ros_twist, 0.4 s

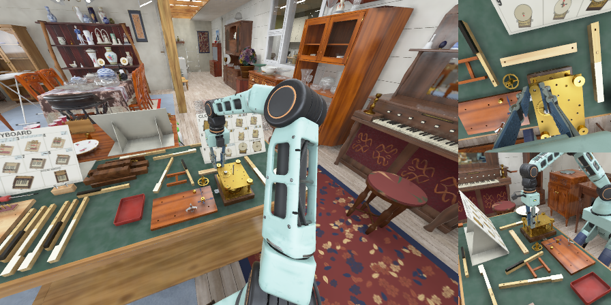R 565 -65 119, 0 0 -100, 0 -100 0, 25. Base. Camera 2 103 602, 76 -30 -58, -37 -93 0

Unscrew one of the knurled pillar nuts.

twist: {linear: {x: 0.000, y: 0.000, z: 0.000}, angular: {x: 0.00, y: 0.00, z: 0.00}}
gripper: {position: 0.039}
cmd_vel: {linear: {x: 0.000, y: 0.000}, angular: {z: 0.000}}
